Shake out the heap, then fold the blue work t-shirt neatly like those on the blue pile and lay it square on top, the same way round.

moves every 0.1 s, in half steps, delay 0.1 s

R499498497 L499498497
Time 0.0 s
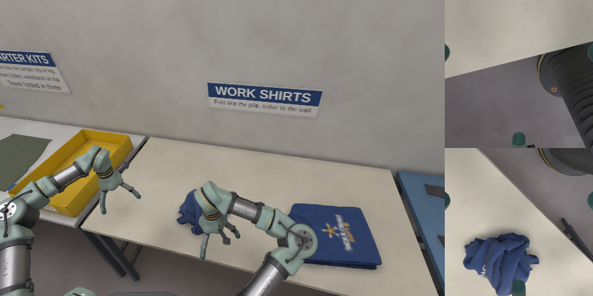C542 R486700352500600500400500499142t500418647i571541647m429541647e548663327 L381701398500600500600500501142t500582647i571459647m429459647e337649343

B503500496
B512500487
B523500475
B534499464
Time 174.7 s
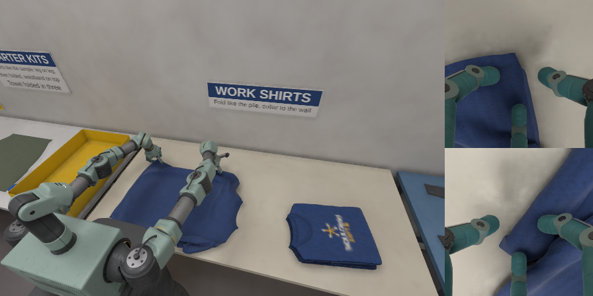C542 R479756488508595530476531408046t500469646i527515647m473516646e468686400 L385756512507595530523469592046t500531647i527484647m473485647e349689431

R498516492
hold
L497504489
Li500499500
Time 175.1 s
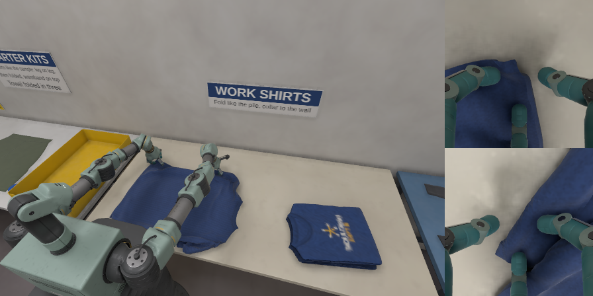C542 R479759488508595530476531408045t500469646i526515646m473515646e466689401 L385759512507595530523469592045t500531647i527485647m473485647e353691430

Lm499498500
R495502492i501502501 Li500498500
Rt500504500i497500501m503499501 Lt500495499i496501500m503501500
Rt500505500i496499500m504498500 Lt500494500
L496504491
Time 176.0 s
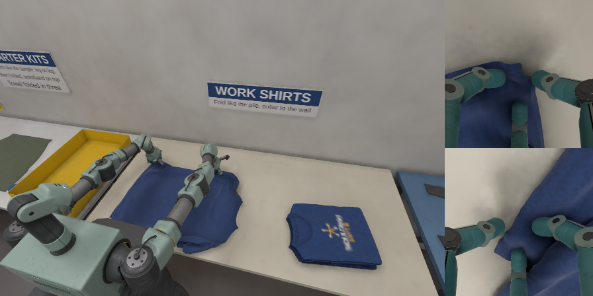C542 R479759488508595530476531408033t500476646i521511646m478512646e466689401 L385760512507595530523469592032t500523647i522489646m478488646e353692430

Rt500505500i496499500m504498500 Lt500495500i496502500m504501500
Rt500505500i496499500m504498500 Lt500495500i496501500m504501500
Rt500505500i496499500m504498500 Lt500495500i496501501m504501501
Rt500505500i497499501m504498500 Lt500495500i496501501
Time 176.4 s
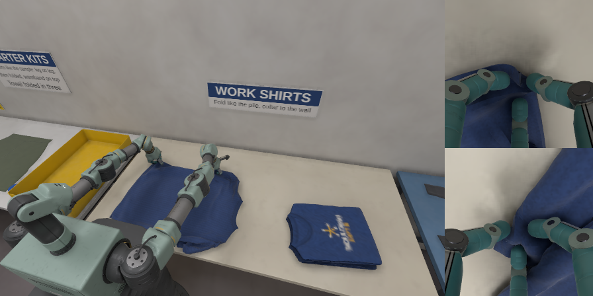C542 R479760488508595530476531408022t500482646i517509646m482510646e466689401 L385760512507595530523469592022t500517647i517491646m482491646e353692430

Rt500505500i497499501m504498500 L496500491t500495500i496501501m504501501
Rt500505500i497499501m504498500 Lt500495500i496502500m504501500
Rt500505500i496498500m504498500 Lt500494500i495502500m505501500
Rt500505500i496498500m504498500 Lt500494500i495502500m505502500
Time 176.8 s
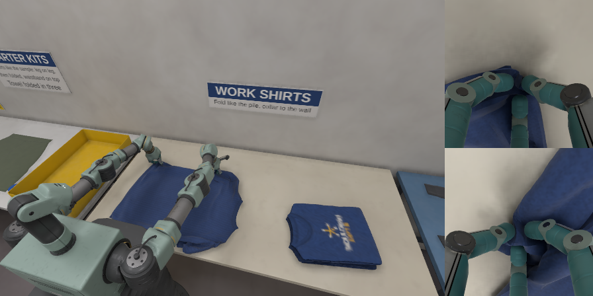C542 R478760488508595530476531408013t500487647i514507646m486508647e466689401 L385760512507595530523469592012t500512647i513493647m486493647e353692430

Rt500506500i495498500m505498500 Lt500494499i495502500m505502500
Rt500506500i495498500m505497500 Lt500493499i494503500m505502500
Rt500507499i495498500m506497499 Lt500497498i499501499m506503499
Rt500503498i498499499m507496498 Lm507503499
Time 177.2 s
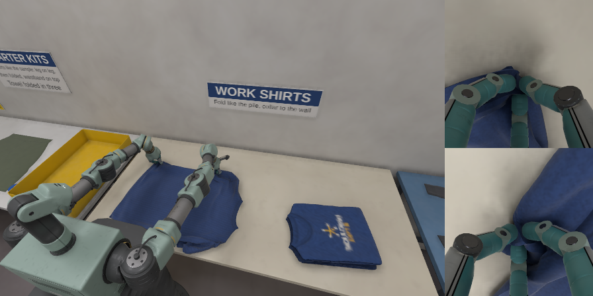C542 R478759488508595530476531408007t500491648i511506647m488507648e466689401 L386760512507595530523469592007t500509648i511494648m488494648e354692430

Rm508496499 Lt500492496i493504496m507503496
Rt500508497i493496497m507497497 Lt500485493i484508492m514507492
Rt500514493i485492492m514493491 Lt500480489i478512486m520511486
Rt500520490i478488487m520489485 Lt500479488i477514484m523512484
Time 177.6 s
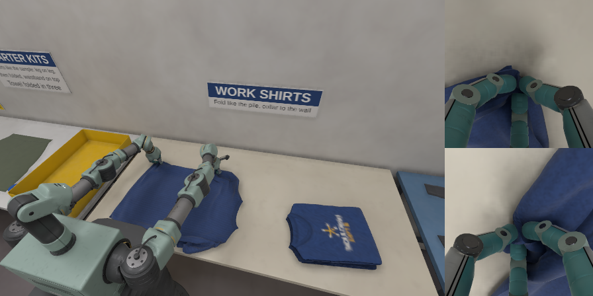C542 R478759488508595530476531408005t500491648i512506648m491505649e466689401 L386760512508595530523469592005t500508648i510494647m489495648e354692430

Rt500521488i476487484m523487483
Li478513485m522512485
Rm522487484
R498502492 L495502490
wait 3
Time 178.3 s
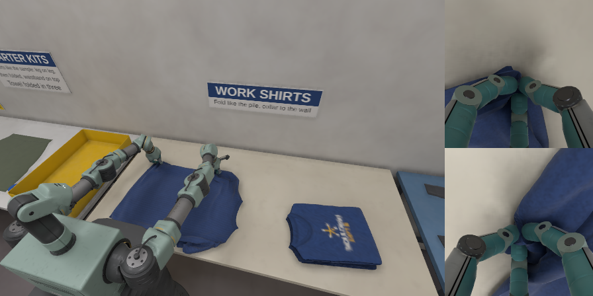C542 R479759488508595530476531408004t500493648i510506647m491506648e466689401 L386760512508595530523469592004t500508648i508495647m490495647e354692429

L495504490
hold
R496504491
hold
hold
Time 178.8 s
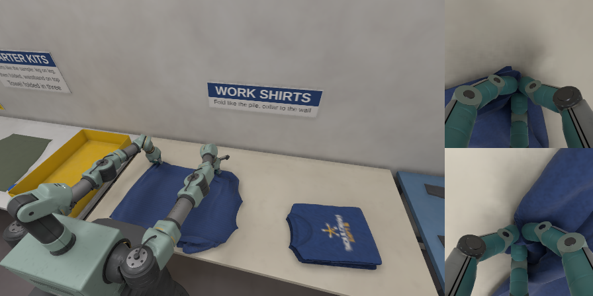C542 R479760488508595530476531408003t500493648i510506647m491506648e466689401 L386760512508595530523469592004t500508648i508495647m490495647e354692429

L495506490
hold
hold
hold
R497504493
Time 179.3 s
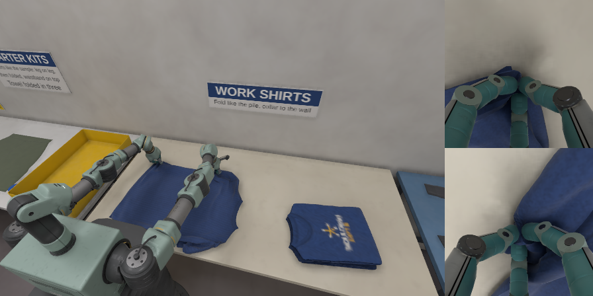C542 R479760488508595530476531408003t500493648i510506647m491505648e466689401 L386760512508595531523469592004t500508648i508495647m490495647e355692429

hold
hold
hold
hold
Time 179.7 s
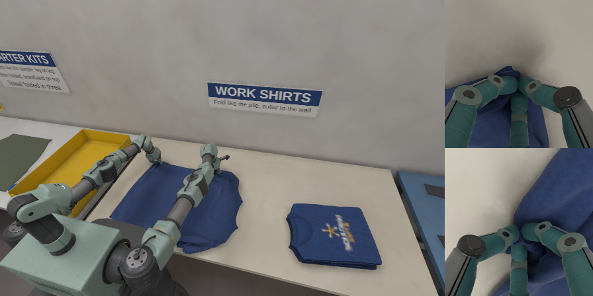C542 R479760488508595530477531408003t500493648i510506647m491506648e465690401 L386760512508595531523468592004t500508648i508495647m490495647e355692429

R501486498505500499500 L494496491500500500500
R504470505514500497500 L494488491503500499500
R510452511519500495500 L491480492
R510438511525498494500 L489472491505500499500
